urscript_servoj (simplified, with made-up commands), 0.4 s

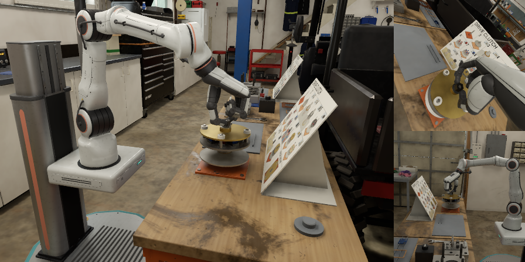R joints 24 4 97 15 72 -87, 596 -101 135, 0 0 -100, 85 53 0, 0, tips 11 52 154, 40 82 156, 9 63 99, -14 59 88, -31 58 79. Torso joints 317. Base. Camera 718 -954 419, -23 91 -33, 97 25 1
servoj([0.4131, 0.0634, 1.6899, 0.2548, 1.2569, -1.5257])
rq_move(255)
set_thumb([0.011, 0.052, 0.154])
set_index([0.040, 0.082, 0.156])
set_middle([0.009, 0.063, 0.099])
set_ring([-0.014, 0.059, 0.088])
set_little([-0.031, 0.058, 0.079])
set_torso([0.317])
set_base([0.000, 0.000, 0.0000])

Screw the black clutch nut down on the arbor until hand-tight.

servoj([0.4144, 0.0629, 1.6905, 0.2553, 1.2575, -1.5269])
set_thumb([0.021, 0.052, 0.152])
set_index([0.031, 0.079, 0.154])
set_little([-0.030, 0.058, 0.078])
set_base([0.000, 0.000, -0.0002])
